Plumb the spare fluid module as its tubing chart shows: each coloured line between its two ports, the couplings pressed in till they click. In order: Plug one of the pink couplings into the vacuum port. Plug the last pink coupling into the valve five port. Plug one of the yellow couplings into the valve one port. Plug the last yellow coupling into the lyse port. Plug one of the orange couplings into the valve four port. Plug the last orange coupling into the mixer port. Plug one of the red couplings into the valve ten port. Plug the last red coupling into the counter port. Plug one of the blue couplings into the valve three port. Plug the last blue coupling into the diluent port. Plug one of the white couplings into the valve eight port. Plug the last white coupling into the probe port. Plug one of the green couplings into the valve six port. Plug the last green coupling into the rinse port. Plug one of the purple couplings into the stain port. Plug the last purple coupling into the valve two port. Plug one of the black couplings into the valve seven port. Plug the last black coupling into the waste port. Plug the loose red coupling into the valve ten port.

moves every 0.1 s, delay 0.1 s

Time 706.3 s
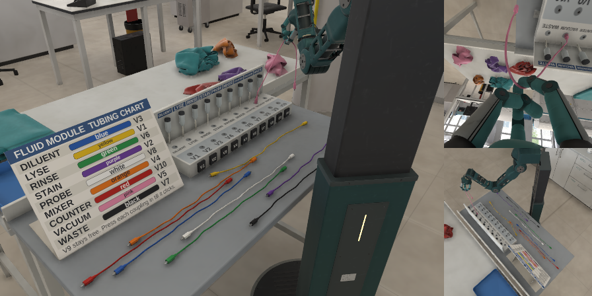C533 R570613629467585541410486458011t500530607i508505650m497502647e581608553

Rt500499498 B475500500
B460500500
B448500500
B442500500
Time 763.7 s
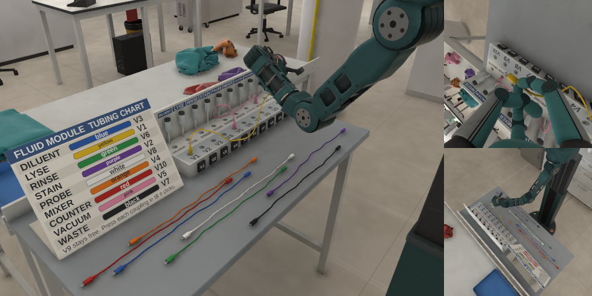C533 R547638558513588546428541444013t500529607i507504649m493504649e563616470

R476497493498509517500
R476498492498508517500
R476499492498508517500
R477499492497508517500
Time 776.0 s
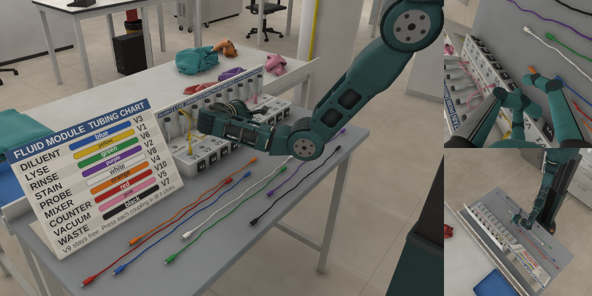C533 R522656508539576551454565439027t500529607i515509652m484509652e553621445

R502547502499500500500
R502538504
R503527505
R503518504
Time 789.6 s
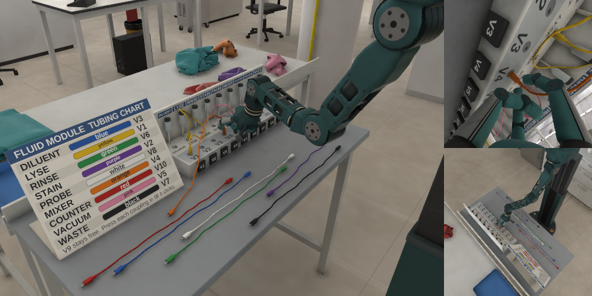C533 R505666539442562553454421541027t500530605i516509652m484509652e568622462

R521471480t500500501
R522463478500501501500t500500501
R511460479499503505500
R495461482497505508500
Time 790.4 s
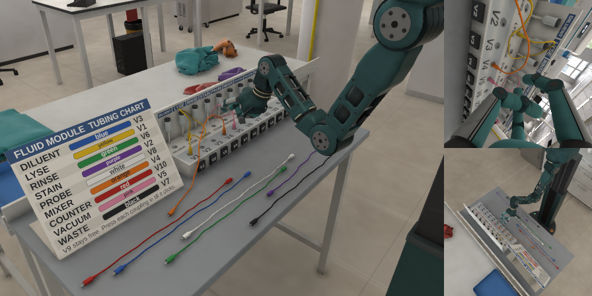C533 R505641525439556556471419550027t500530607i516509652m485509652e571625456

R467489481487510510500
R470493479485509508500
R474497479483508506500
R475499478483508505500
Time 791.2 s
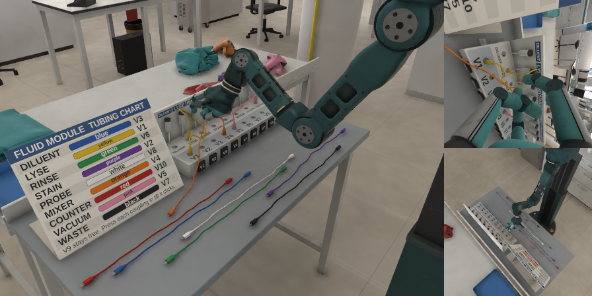C533 R481636508442567547505446584027t500530607i516509652m485509652e559620458

R486499478481506500500
R488500478481506500500
R489500478481505499500
R491500477481505499500
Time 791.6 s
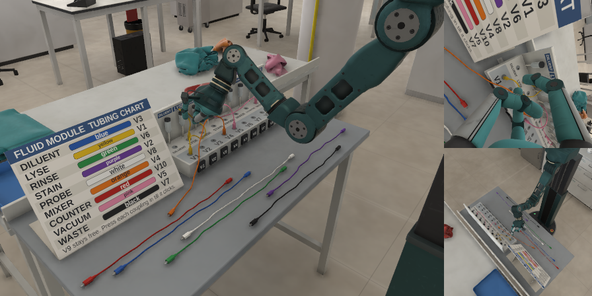C533 R475637497446578532514471595027t500530607i516509652m485509652e554618460

R492500478481504499500
R492501478481504499500
R493503479481504498500
R494505479481505498500
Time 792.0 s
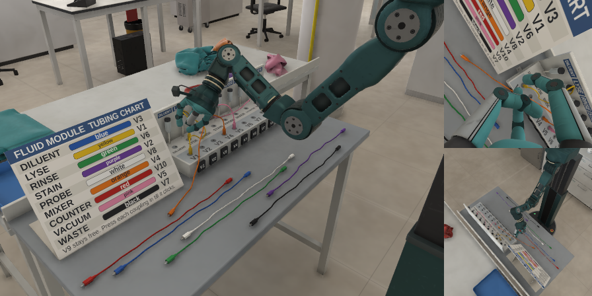C533 R472637487449585512520498598027t500530607i516509652m485509652e552616461

R495506480481505498500
R496509480481504498500
R498512481482504499500
R499514483482504499500
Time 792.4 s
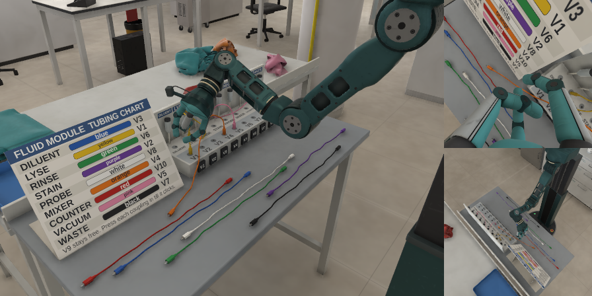C533 R469640478452587492527524593027t500530607i516509652m485509652e551615461

R499513487485504499500
R500511491489503499500
R501507495
hold
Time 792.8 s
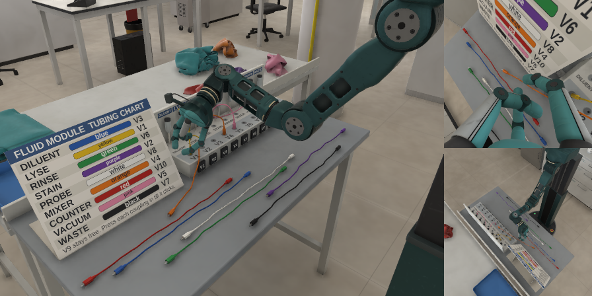C533 R469645472453585476532543585027t500530607i516509652m485509652e553617460

R500500500500500500500
hold
hold
R500505500e500505500
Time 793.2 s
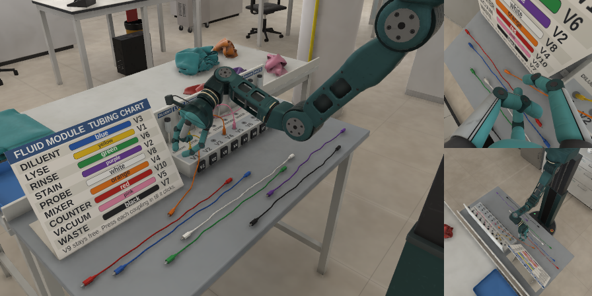C533 R469646471453584475533544584027t500530607i516509652m485509652e553617460

R500513500e500513500
R500521500e500520500
R500525500e500522500
R500526500e500522500
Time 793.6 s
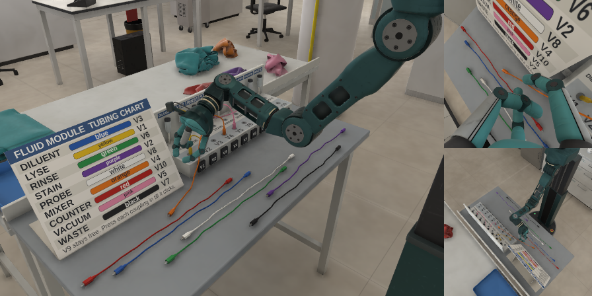C533 R469652471453584475533544584027t500530607i516509652m485509652e553621460

R500522500e500521500
R500515500e499520501
Re499513501
hold
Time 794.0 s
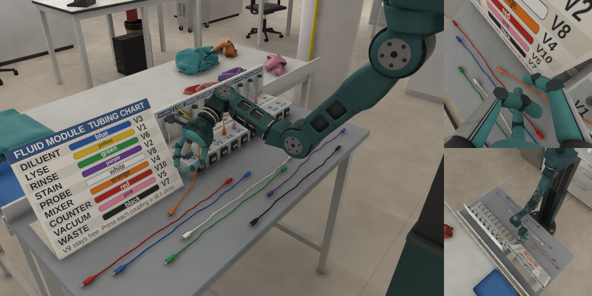C533 R469661471453584475533544584027t500530607i516509652m485509652e553630460

hold
hold
hold
R500490500
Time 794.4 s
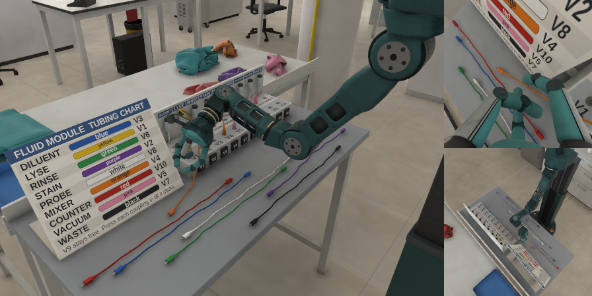C533 R469660471453584475533544584027t500530607i516509652m485509652e553632460

R500478499
R497466496498501499500
R496463490495501498500
R494475484491502496500
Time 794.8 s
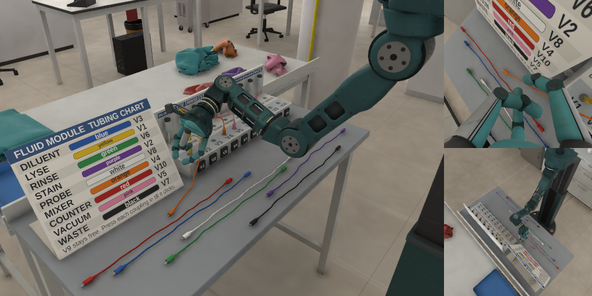C533 R468650470453584473534545583027t500530607i516509652m485509652e552630461

R494494480487503494500
R496512480484503494500
R498523483484503494500
R501531489486503495500
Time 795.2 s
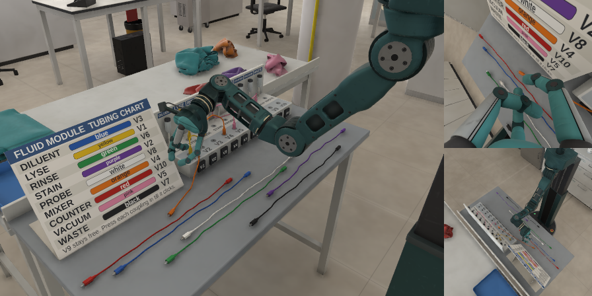C533 R467649462459581459541557571027t500530607i516509652m485509652e549629461

R502535493489503496500
R502541496493502498500
R500545497496501499500
R499541497
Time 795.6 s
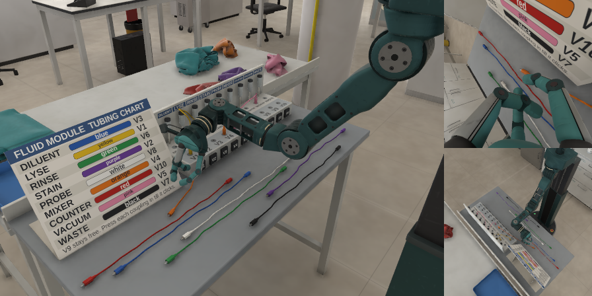C533 R467664458461577449546564561027t500530607i516509652m485509652e551631460

R498531496
R498521496
R498514496
R499507498
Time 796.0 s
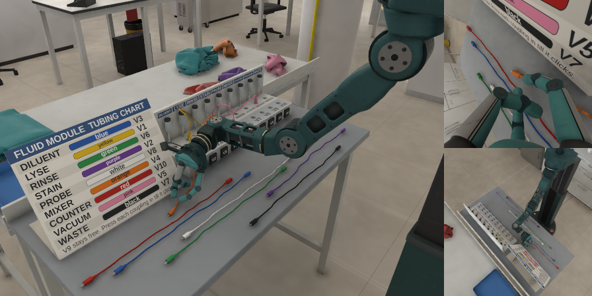C533 R466677457461576448546565561027t500530607i516509652m485509652e550630460

hold
hold
hold
R496507494
R492513488501498500500
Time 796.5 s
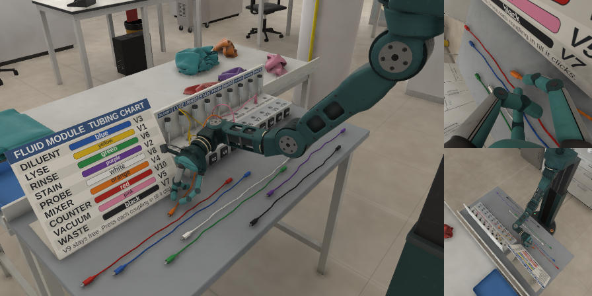C533 R466678456461576449546564561027t500530607i516509652m485509652e549630460

R492513489
R496511494
R499510498
R500508499
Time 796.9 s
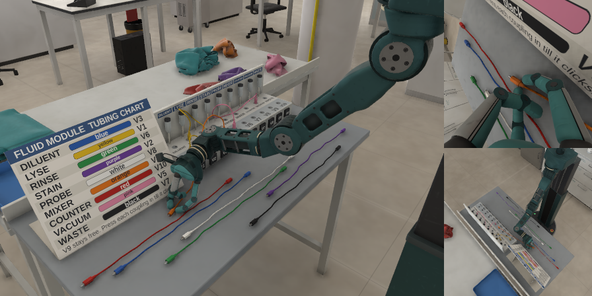C533 R463683453462577448545564562025t500530607i515508652m486508652e546627460

R501508499i502501502m498501502
Ri504502504m495503504
Ri507504505m492504505
Ri509505505m490506505
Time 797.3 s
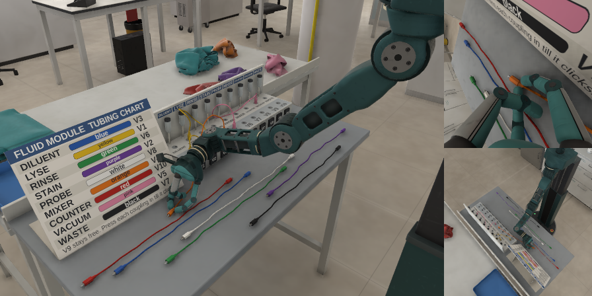C533 R463683453461576448545564562022t500530607i513507651m487507651e544626460

Ri512507506m487507506
Ri484491490m516491491
Ri482490488m518489488
hold
Ri489494493m511494493
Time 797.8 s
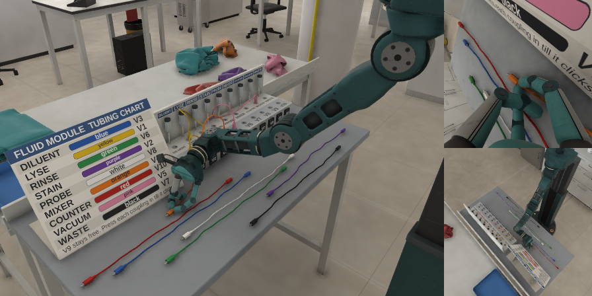C533 R464684453462577448545564562015t500530607i508505650m492505649e545627460

hold
Ri490495494m510495494
Rt500500498i490495494
hold
hold
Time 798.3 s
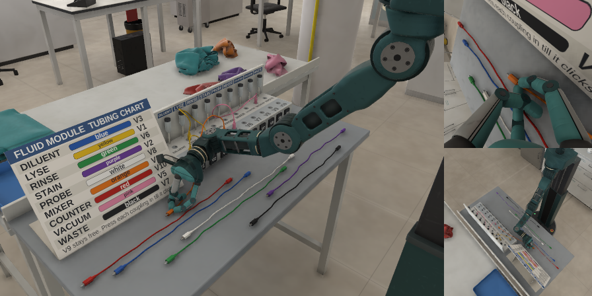C533 R463684453462577449545564562015t500530606i508505649m492505649e545626460

hold
hold
R500493500
R500482500
R501473501t500500502
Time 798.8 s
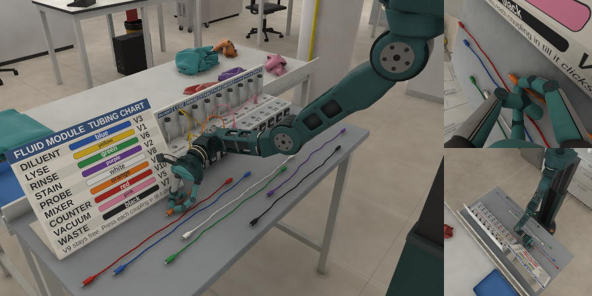C533 R463682453462577449545564562016t500530605i508505649m492505649e545627460

R503473502
R502482502
Rt500500499
hold
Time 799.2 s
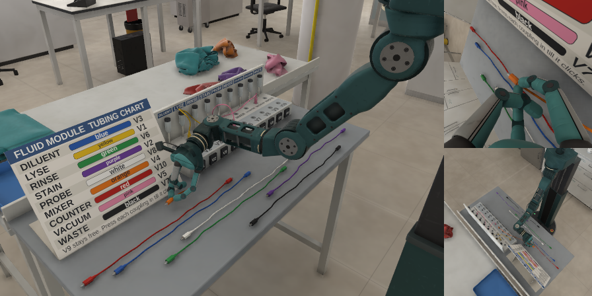C533 R464674453462577449545564562015t500530607i508505649m492505649e548630458

R499500500
hold
R500497500
R501487500
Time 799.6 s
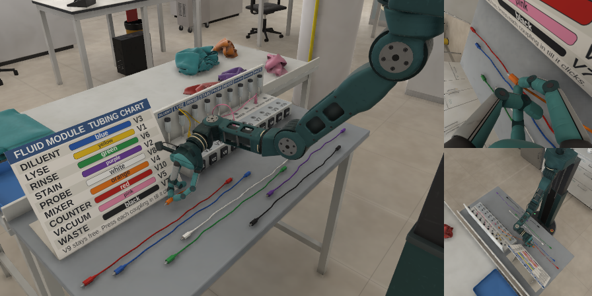C533 R464673453462577449545564562016t500530605i508505649m492505649e548630458

R500475502
R499463506503500501500
R499456511507499502500
R499460518512498503500
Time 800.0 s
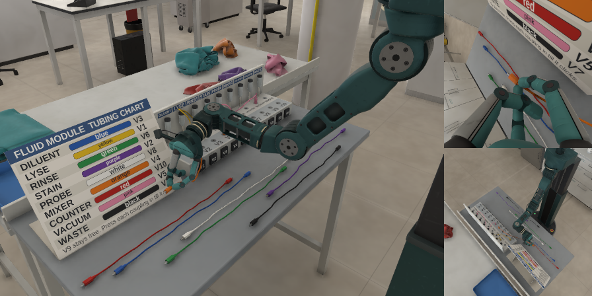C533 R464662455461578451545562564015t500529605i508505649m492505649e549630458

R498468525515497503500
R499474529517497504500
R499476530518497504500
R500478531518497504500
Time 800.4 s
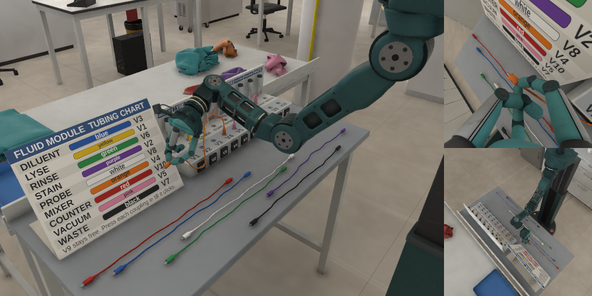C533 R463649466459585468539548578015t500530605i508505649m492505649e546627461

R501480532519497504500
R504483533519497504500
R505486535518497504500
R506489537518498504500
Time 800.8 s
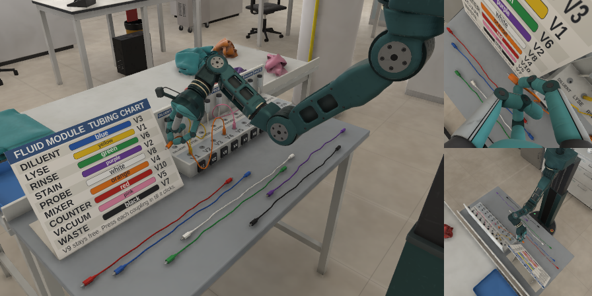C533 R464641480454588490533527590015t500530605i508505649m492505649e544623466

R507492538518498503500
R508494539519497503500
R508496541519496503500
R509498541518496503500
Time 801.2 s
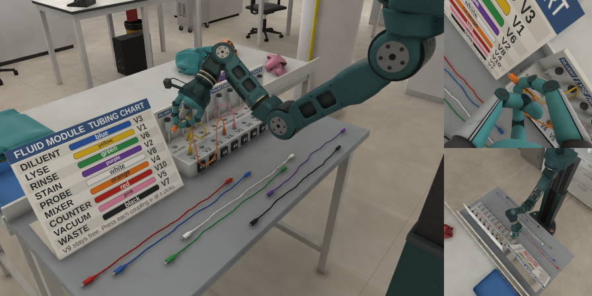C533 R467637498449585512528504596015t500529605i508505649m492505649e544621470

R510499541518496503500
R511500541518496502500
R512501541518496502500
R513500540518495501500
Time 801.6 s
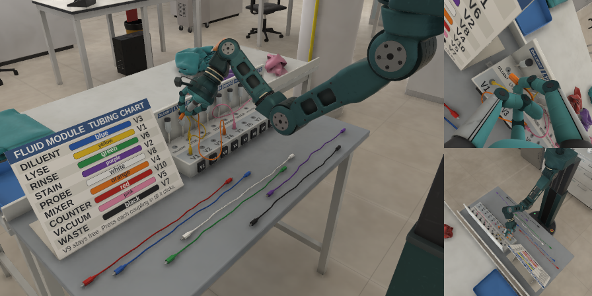C533 R471637516445578530523480595015t500530605i508505649m492505649e547620474

R515500540518494500500
R518500540518493499500
R521500540518493499500
R523499538518493498500
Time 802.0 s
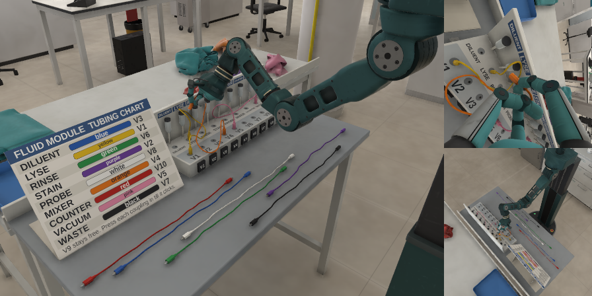C533 R478637533441568543514456589015t500529605i508505649m492505649e551620478

R525499536517492497500
R527499535516491495500
R529499534516491494500
R531500533515491494500
